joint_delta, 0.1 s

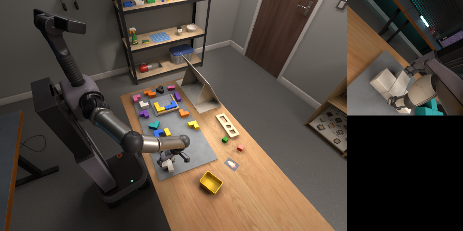R joints 125 78 19 87 -68 -89 -164, 287 -436 858, 0 0 -100, -95 31 0, 55, tips 13 6 105, 20 74 106, 5 74 105, -8 34 55. Torso joints 813. Base. Camera 84 -854 1820, 34 56 -76, 85 -53 -1

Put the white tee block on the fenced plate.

R500500500500500500500484t502528495i499487499m500486497r500500498 B500500500
